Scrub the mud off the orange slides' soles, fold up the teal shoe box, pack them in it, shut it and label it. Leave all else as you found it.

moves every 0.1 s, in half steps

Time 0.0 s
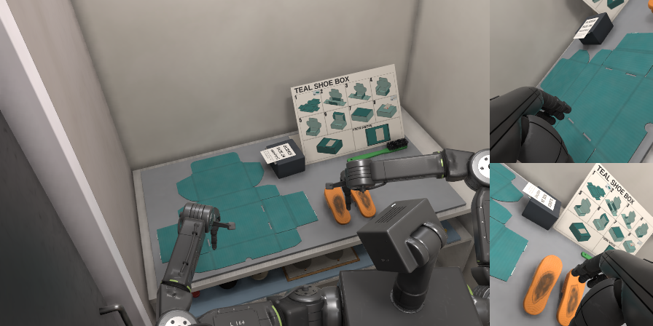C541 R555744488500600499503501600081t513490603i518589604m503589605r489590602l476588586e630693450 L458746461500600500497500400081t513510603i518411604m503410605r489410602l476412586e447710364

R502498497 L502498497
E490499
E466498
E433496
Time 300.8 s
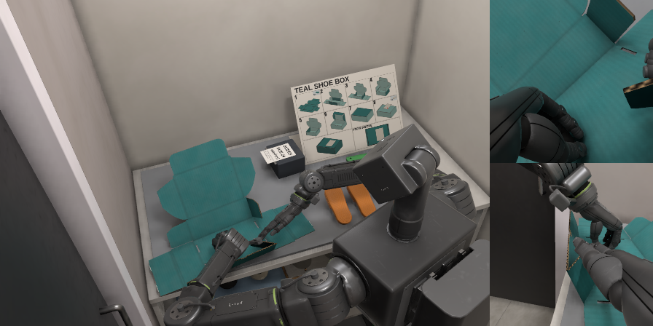C541 R510779476505580440400499490025t547587563i523620581m503629586r485622582l467603572e605744511 L463789477498600506540506408004t513468605i518452606m503452606r490452603l477450592e449731382

Ri500501499
Ri500499501 Li500501500
Lt499518502
Lt499518501
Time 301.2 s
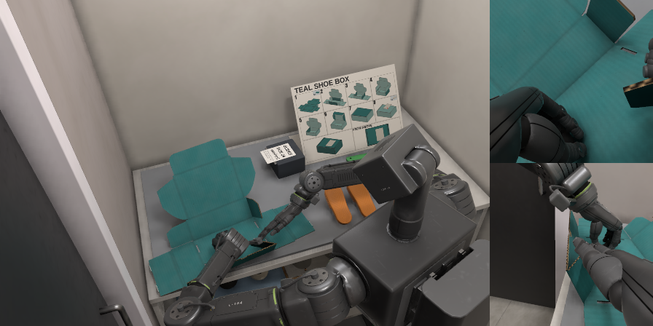C541 R510779476505580440400499490025t547587563i523620581m503629586r485622582l467603572e605744511 L463789477498600506540506408004t513469605i518452606m503452606r490452603l477450592e449731382

hold
Lt499517502
hold
Ri499500501 Lt499512502
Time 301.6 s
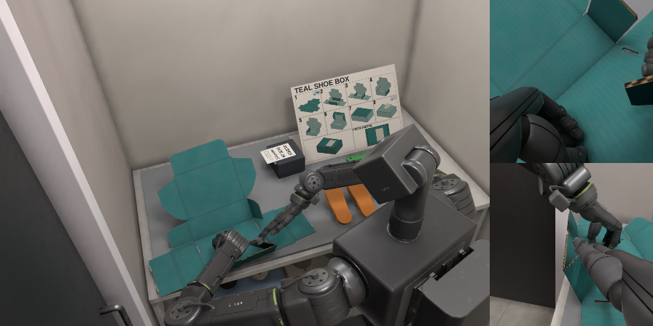C541 R510779475505580440401499490025t547587563i523620581m503629586r485622582l467603572e605744511 L464789476498600505540506408008t512473604i518452606m503452606r490452603l477450592e449731382

Lt500511502
Lt500510502
Lt500509502
hold
Lt500508503
Lt500507503
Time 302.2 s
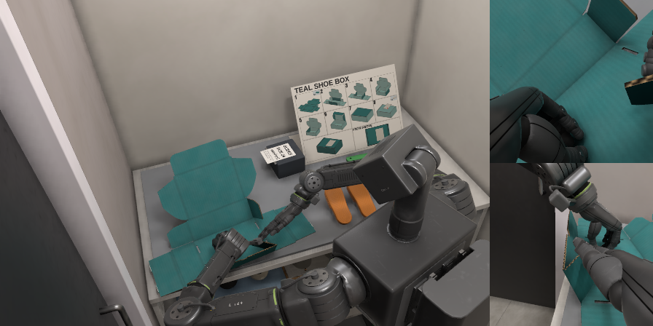C541 R510779475505580440401499490025t547587563i522620582m503629586r485622582l467603572e605744511 L464789476498600505540506408007t513472604i518452606m503452606r490452603l477450592e449731382

Ri501500500 Lt500506502
R499500499
Lt500506501
hold
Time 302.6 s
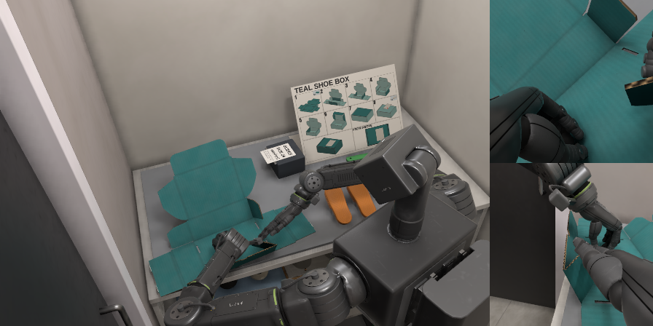C541 R510779475505580440401499490025t547587563i522620582m503629586r485622582l467603572e605744511 L464789476498600505540506408007t512471605i518452606m503452606r490452603l477450592e449731382

Lt500505501
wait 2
Lt500504501
Ri501500499
hold
Lt500503501
Ri500499500 Lt500503500
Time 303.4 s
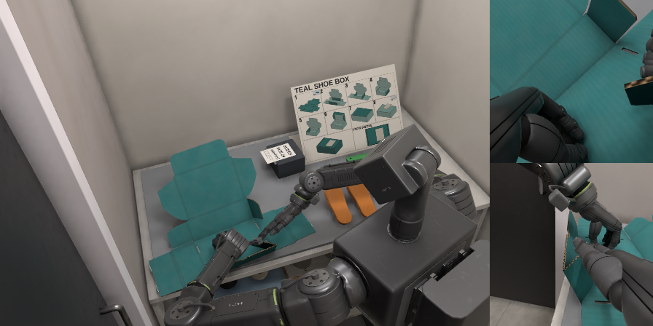C541 R510779475505580441400499490025t547587563i523620581m503629586r485622582l467603572e605744511 L464789476498600505540506408006t512471605i518452606m503452606r490452603l477450592e449731382

Ri500498501
hold
Lt500502501
Ri501500500
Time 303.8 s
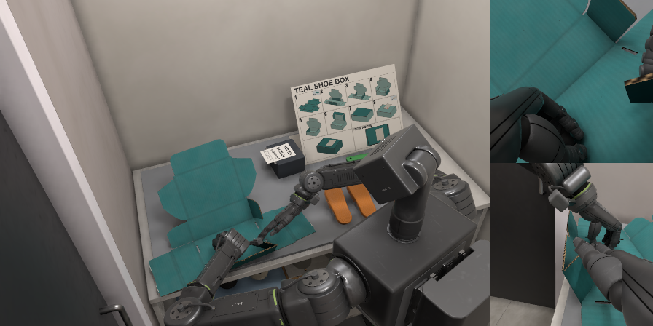C541 R510779475505580441401499490024t547587563i522619582m503629586r485622582l467603572e605744511 L464789476498600505540506408006t512471604i518452606m503452606r490452603l477450592e449731382

R510500505
R524500514504502502500 Lt501501501
R540500526507504505500
R555500536510506507500i500500501
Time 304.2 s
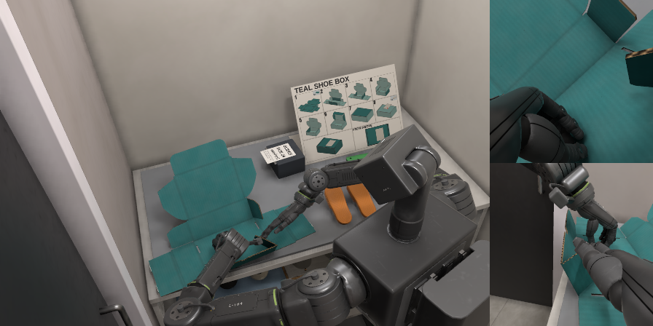C541 R514779478503582443400498491024t547587563i523619581m503629586r485622582l467603572e608744512 L464789476498600505540506408005t513470605i518452606m503452606r490452603l477450592e449731382

R559500543511508509500 Lt500501500
R555500547514506509500i499499502
R540502555518504511500i499501500
R521502567521502511500
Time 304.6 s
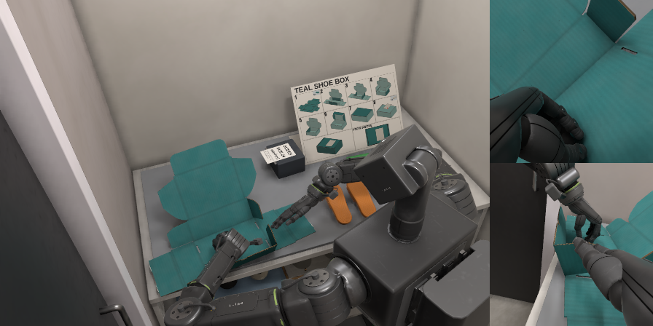C541 R522780486496586450400492495025t547587563i522620582m503629586r485622582l467603572e620742512 L464789476498600505540506408005t512470604i518452606m503452606r490452603l477450592e449731382

R505506585526498511500i500501499 Lt501500500
R494510606531496513500e500486506
R487514616532496511500
R484514615532498511500
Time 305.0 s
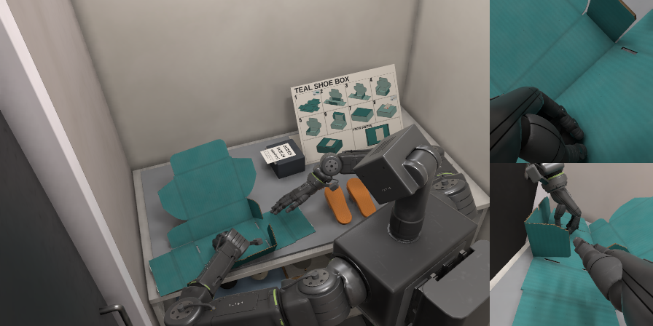C541 R521782504491593464401487491025t547587563i522620581m503629586r485622582l467603572e621740512 L464789476498600505540506408006t512470604i518452606m503452606r490452603l477450592e449731382

R480514608529498511500
R475516599525500509500 Lt501499501
R467516591522502509500
R456518585520502506500 Lt501499500
